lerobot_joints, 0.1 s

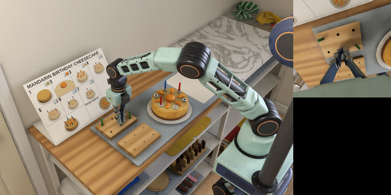R joints -42 46 -30 82 25 59 7, 560 222 71, 0 0 -100, -1 -100 0, 8. Torso joints 380. Base. Camera -165 855 1016, 51 -57 -65, -74 -67 1
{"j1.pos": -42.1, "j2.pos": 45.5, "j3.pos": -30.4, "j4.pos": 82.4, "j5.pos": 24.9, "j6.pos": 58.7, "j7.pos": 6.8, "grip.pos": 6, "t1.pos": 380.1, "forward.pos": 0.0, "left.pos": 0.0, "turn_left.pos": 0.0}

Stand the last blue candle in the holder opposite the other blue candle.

{"j1.pos": -42.2, "j2.pos": 45.2, "j3.pos": -30.5, "j4.pos": 82.3, "j5.pos": 24.8, "j6.pos": 59.1, "j7.pos": 6.9, "grip.pos": 0, "t1.pos": 380.2, "forward.pos": -0.2, "left.pos": 0.1, "turn_left.pos": 0.0}
